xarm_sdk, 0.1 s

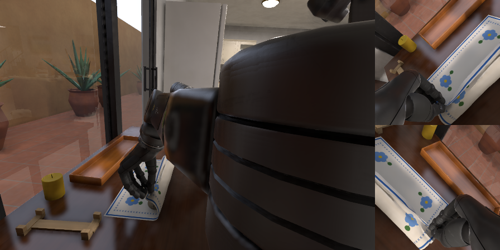R 550 -99 853, -26 -4 -97, 90 36 -26, 0, tips 13 43 124, 22 49 125, 4 50 125, -13 47 122, -28 49 109. L 505 167 853, -25 -4 -97, -97 6 25, 0, tips 14 -40 125, 21 -52 126, 3 -49 125, -12 -47 122, -28 -49 109. Base. Camera 331 531 1145, 21 -94 -28, -97 -23 6
right.set_servo_cartesian([550.3, -99.2, 852.8, -165.2, -3.2, 110.8])
right.set_gripper_position(0)
right.move_thumb(13.4, 43.1, 124.1)
right.move_index(22.0, 48.7, 125.2)
right.move_middle(3.5, 50.0, 125.4)
right.move_ring(-12.8, 47.3, 121.7)
right.move_little(-27.9, 49.4, 109.3)
left.set_servo_cartesian([505.0, 167.3, 853.4, 165.5, -3.1, -92.5])
left.set_gripper_position(0)
left.move_thumb(14.3, -40.5, 125.3)
left.move_index(20.8, -51.9, 126.0)
left.move_middle(3.3, -48.7, 125.1)
left.move_ring(-12.4, -47.3, 121.8)
left.move_little(-27.6, -49.2, 109.4)
base.move(0.0, 0.0, 0.0)

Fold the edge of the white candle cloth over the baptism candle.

right.set_servo_cartesian([570.8, -95.6, 835.1, -161.2, -4.0, 110.5])
right.move_thumb(16.6, 56.5, 119.2)
right.move_index(20.3, 39.7, 121.4)
right.move_middle(4.1, 46.0, 123.5)
right.move_ring(-12.8, 47.2, 121.7)
right.move_little(-27.9, 49.3, 109.3)
left.set_servo_cartesian([524.3, 170.5, 835.6, 161.2, -4.2, -92.3])
left.move_thumb(16.1, -58.4, 118.9)
left.move_index(19.8, -39.5, 121.0)
left.move_middle(3.9, -45.7, 123.7)
left.move_ring(-12.4, -47.8, 121.7)
base.move(0.2, -0.1, 0.0)
